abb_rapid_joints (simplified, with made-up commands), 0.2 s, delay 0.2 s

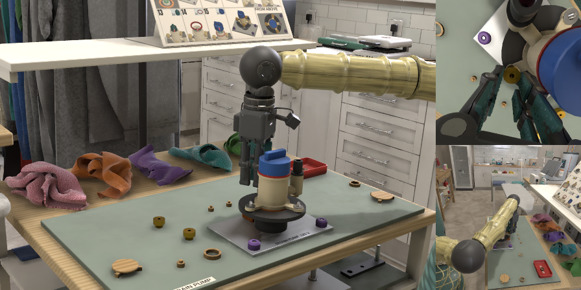R joints 120 53 76 109 -70 -94 -145, 678 -251 108, 0 0 -100, -32 95 0, 24. Torso joints 406. Camera -42 660 533, 64 -71 -30, -73 -68 3
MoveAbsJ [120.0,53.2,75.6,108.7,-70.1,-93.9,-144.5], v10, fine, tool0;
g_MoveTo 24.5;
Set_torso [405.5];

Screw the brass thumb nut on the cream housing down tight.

MoveAbsJ [122.7,54.1,72.1,109.0,-69.5,-92.6,-102.9], v80, fine, tool0;
g_MoveTo 15.6;
